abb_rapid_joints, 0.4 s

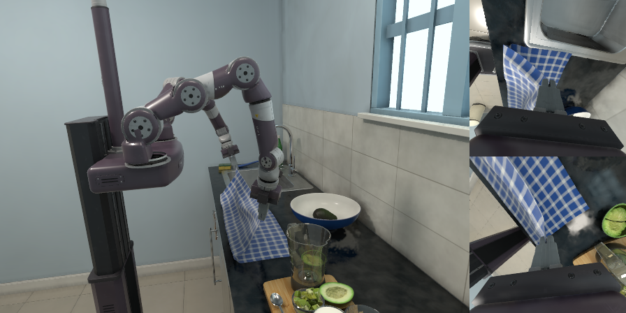R joints -2 62 -3 111 43 21 79, 412 -124 1070, -11 24 -97, 86 -46 -21, 2. L joints 52 51 43 49 -148 -44 16, 409 506 1070, 26 -25 -93, 96 7 25, 2. Torso joints 997. Camera 213 -1038 1513, 12 96 -24, 99 -14 -6
T_ROB_R: MoveAbsJ [-1.6,62.0,-3.1,111.4,43.1,20.8,78.9], vmax, fine, tool0;
T_ROB_R: g_MoveTo 2.0;
T_ROB_L: MoveAbsJ [52.3,51.1,43.1,48.7,-148.5,-43.8,15.7], vmax, fine, tool0;
T_ROB_L: g_MoveTo 2.0;
Set_torso [997.5];

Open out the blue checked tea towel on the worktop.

T_ROB_R: MoveAbsJ [-2.4,69.5,-6.4,101.0,31.3,24.9,97.6], vmax, fine, tool0;
T_ROB_R: g_MoveTo 0.0;
T_ROB_L: MoveAbsJ [48.1,61.6,35.8,41.8,-152.2,-45.3,23.1], vmax, fine, tool0;
T_ROB_L: g_MoveTo 0.3;
